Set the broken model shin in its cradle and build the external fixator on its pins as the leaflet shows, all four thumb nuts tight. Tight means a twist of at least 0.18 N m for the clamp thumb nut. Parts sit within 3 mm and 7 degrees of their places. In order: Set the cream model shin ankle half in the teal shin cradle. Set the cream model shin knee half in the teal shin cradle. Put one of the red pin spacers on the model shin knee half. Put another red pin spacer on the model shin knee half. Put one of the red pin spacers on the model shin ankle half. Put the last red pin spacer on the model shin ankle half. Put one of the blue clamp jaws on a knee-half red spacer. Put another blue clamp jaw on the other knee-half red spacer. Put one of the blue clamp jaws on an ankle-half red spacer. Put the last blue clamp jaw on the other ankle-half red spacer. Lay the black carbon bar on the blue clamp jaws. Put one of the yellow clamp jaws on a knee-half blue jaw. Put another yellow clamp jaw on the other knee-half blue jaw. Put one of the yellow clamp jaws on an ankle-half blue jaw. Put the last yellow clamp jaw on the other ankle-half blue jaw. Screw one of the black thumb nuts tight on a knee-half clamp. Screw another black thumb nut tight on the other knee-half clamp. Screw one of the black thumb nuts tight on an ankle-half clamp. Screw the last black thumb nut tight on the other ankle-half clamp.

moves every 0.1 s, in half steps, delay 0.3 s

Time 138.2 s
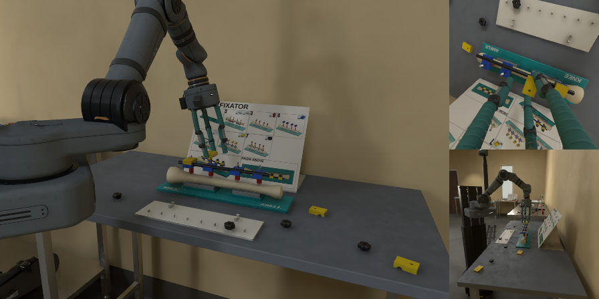C515 R494571510525596490423513437051e461471467

R499506502501502498500
R497506501
R498506499
R501506498
R501506498
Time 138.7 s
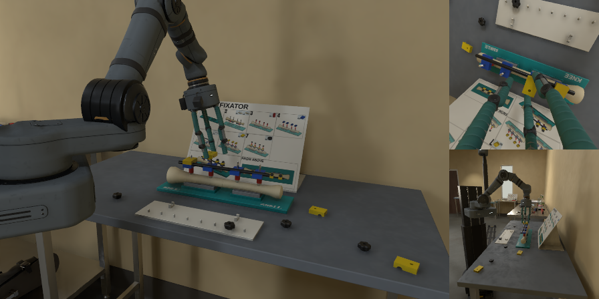C515 R494572510525596490423514438051e461472468

R500508500
R500508500
R500508500
R500508500
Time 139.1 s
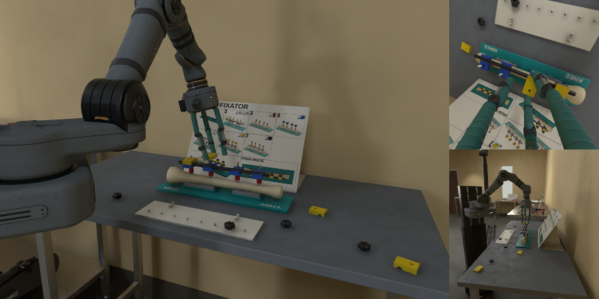C515 R494573510525596490423514438051e461472468

R500510500
R500510500
R500510500
R500510500
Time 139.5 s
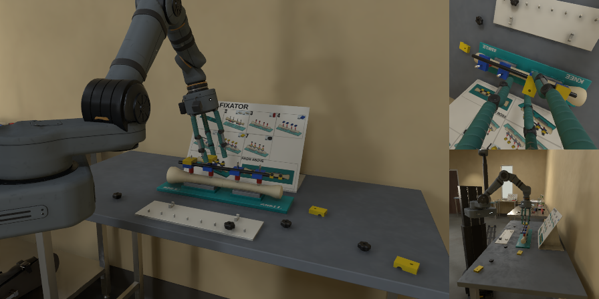C515 R494575510525596490423514438051e462473469

R500512500
R500510500
hold
hold
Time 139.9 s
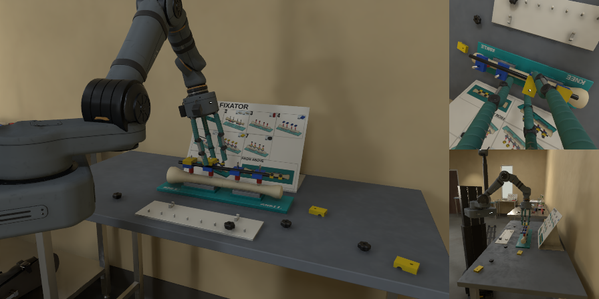C515 R494577510525596490423514438051e462474470

R500500500
hold
R500500500500500500515
R500500500500500500512
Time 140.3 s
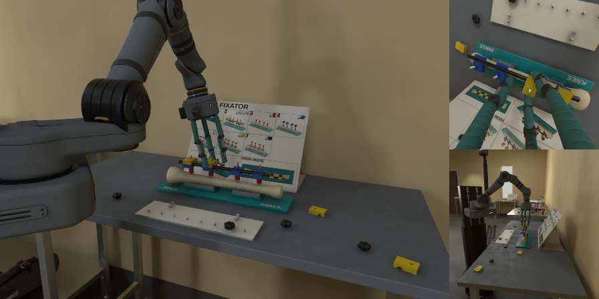C515 R494578510525596490423514438051e462474470

hold
hold
R500498500
R498482499
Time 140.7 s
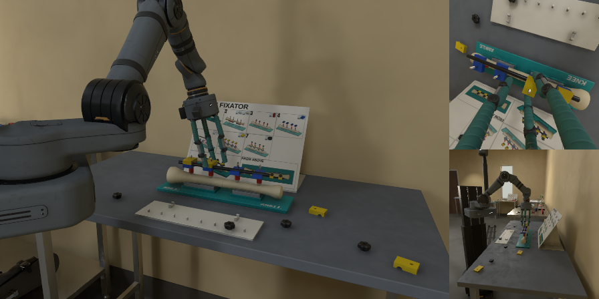C515 R494578510525596490423514438059e462474470

R501466498
R512466496
R529474491500502500500
R558486480504508501500
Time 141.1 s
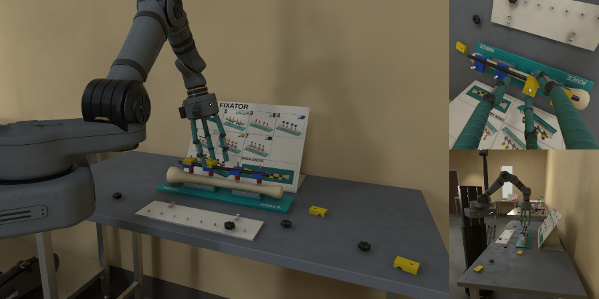C515 R494576510525596490423514438063e461473468

R582492472508514503505
R597496466511520504500
R602500464515524505500
R601504466517526506500
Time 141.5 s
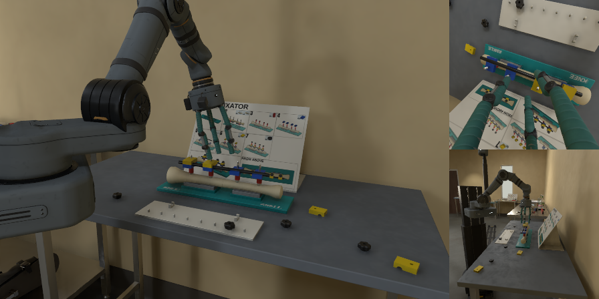C515 R505571506524597492419515443064e468472464

R603504466516526503500
R603506466515526505500
R601510466515528505500
R601516468515528505500
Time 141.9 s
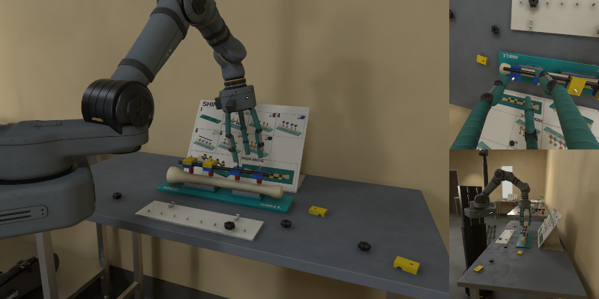C515 R525571499519598498410517459068e481474456

R601522468515526505500
R599530467514526507500
R596538468514528507500
R586550473513526507500
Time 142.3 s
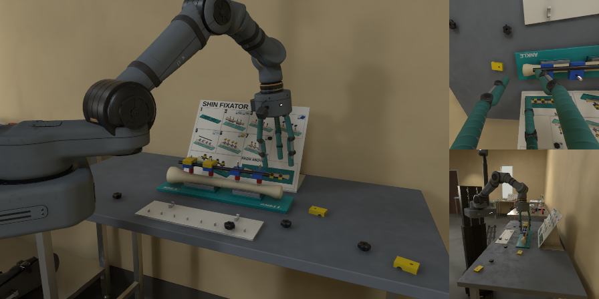C515 R547574492514599505403515480068e496483451

R571558479511522506500
R547558487508514503500
R525550494504506499500
R511534500503502499500
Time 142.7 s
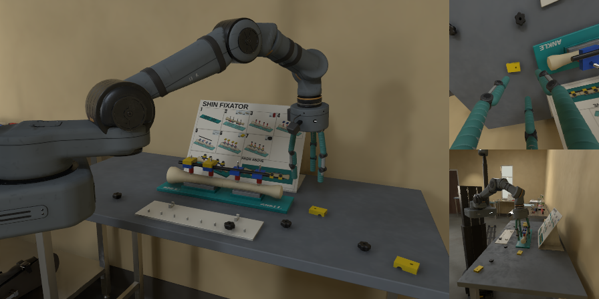C515 R566583484509599511400509501068e511501447

R506520502
hold
hold
hold
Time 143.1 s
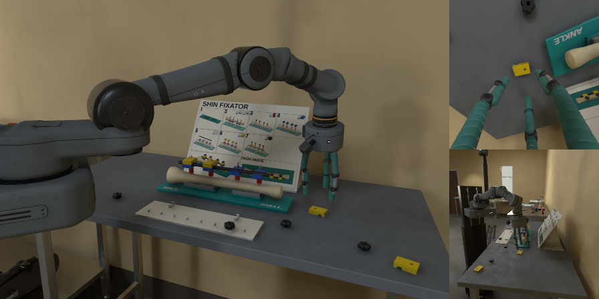C515 R571592483509599514400508506069e514508446

hold
R500518500
R501536498
R501544498
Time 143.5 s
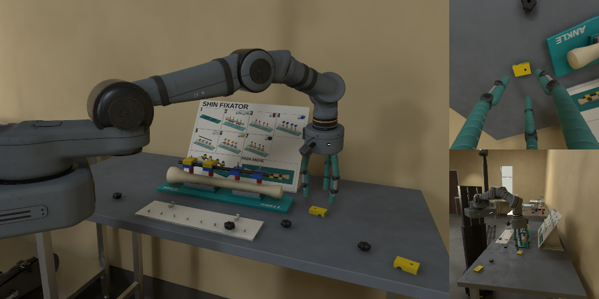C515 R572593483509599514401508506068e514508446

R502540501
R500528500501500498500
R500516500
R500506500
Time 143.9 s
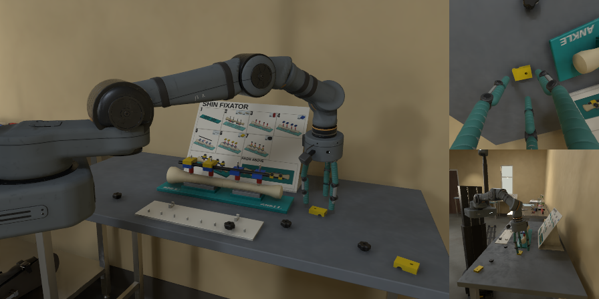C515 R572600483509599514400508506068e515513446

hold
hold
R500500500500500500476
hold
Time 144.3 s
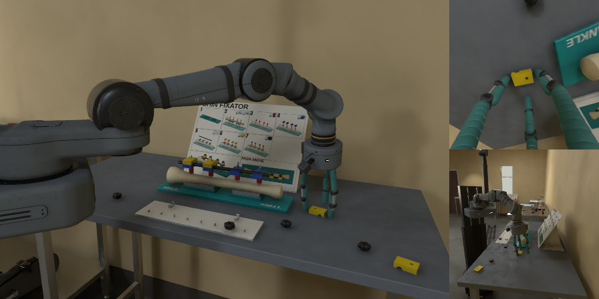C515 R572603483510599514401509506068e515513446

hold
R502502501
hold
hold
hold
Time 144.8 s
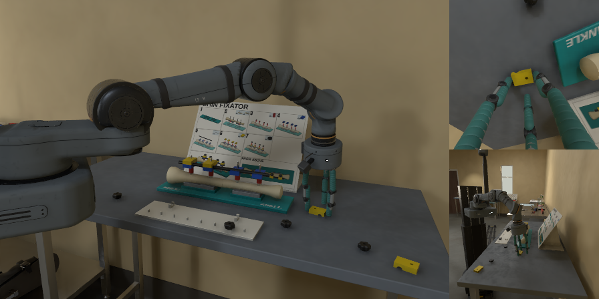C515 R572603483509599514401509506052e515513446

hold
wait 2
R499484502
R499462502500502500500
R491434501499516502500
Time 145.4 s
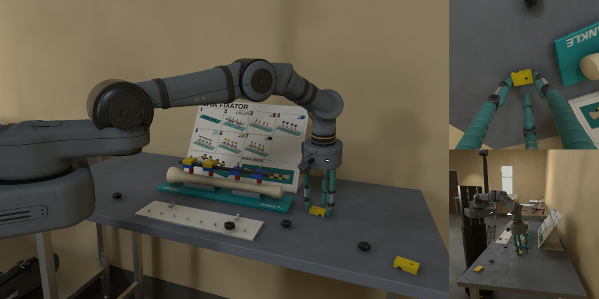C515 R572603483509599514401509506051e515513446

R480416503499530504500
R462410512497546503500
R445416519496558505500
R426428523496566505500
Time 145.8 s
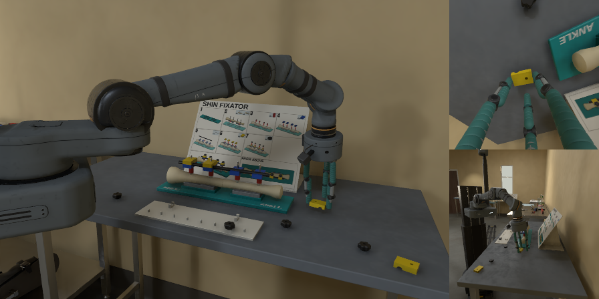C515 R571593483510599514401508514051e512503446

R410440527497570503500
R397456534497572503500
R387468537497574501500
R385482538496574499500e424458535
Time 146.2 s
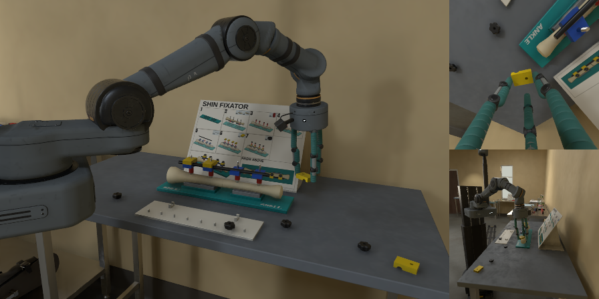C515 R558576488513599507417507555051e499485451

R385490538496572499500
R398496532499560497500
R412498526499546497500
R434502519500526500500
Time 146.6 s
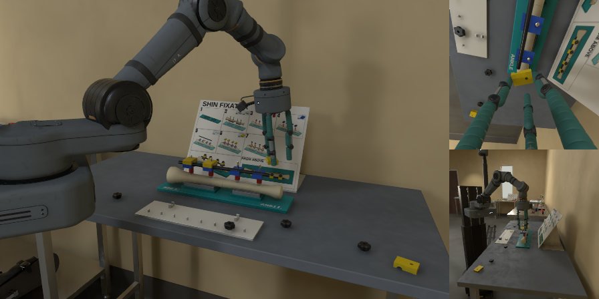C515 R534570496515599499458508591051e483475458

R456504512500512500500
R479508505
R493512502499500502500
hold
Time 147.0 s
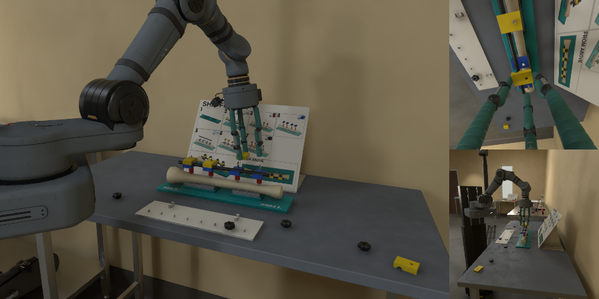C515 R517570501516598494486508599051e473471462

hold
hold
R500500500
hold
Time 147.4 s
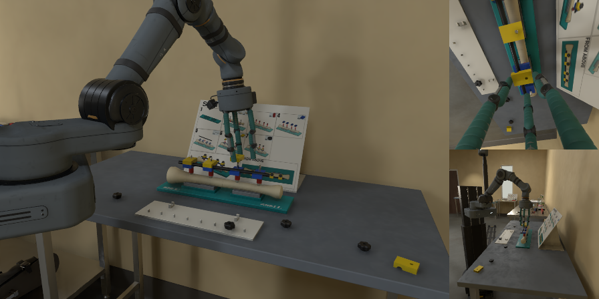C515 R515572501515599493487509599051e473472463

R499504502
R499506502
R497506501
R498504499
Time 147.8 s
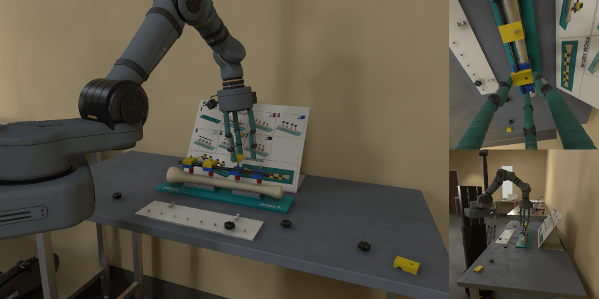C515 R515572501515599494487509599051e474472463

R500504500500498500500
R500506500
R500508500
R500508500
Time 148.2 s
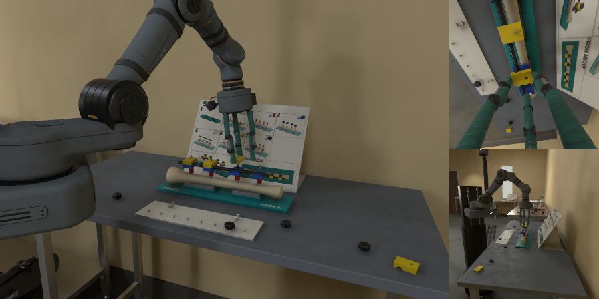C515 R515573502516599494487509599051e474472464

R500508500
R500510500
R500510500
R500510500
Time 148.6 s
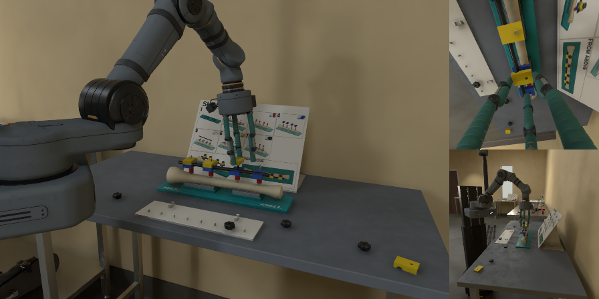C515 R515575502515599494486509599051e474473464

R500510500
R500510500
R500510500
R500510500
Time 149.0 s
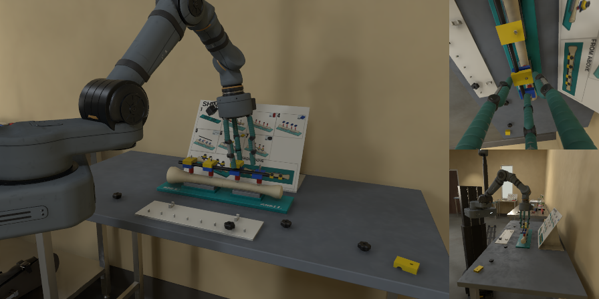C515 R515577502516599494486509599051e475474465

R500506500
hold
hold
hold
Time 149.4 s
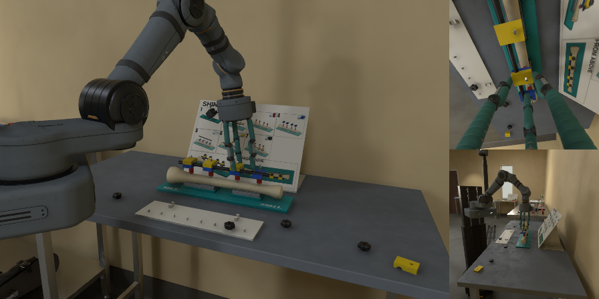C515 R515579502516599494486509599051e475474466

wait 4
R500502500500500500515
R500502500500500500512
hold
hold
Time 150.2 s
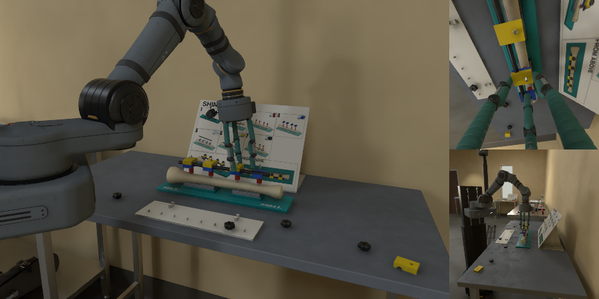C515 R515579502516599494486508599052e475474466

R500488500
R500472500
R506462494
R514466484
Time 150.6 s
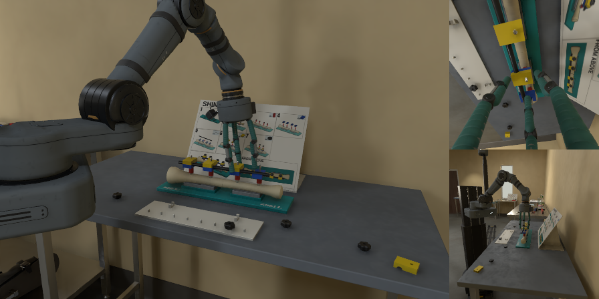C515 R515579501516599494486509599064e475474465

R533476467498502499500
R555484445499504497500
R571492430497506497490
R579498422495506496500
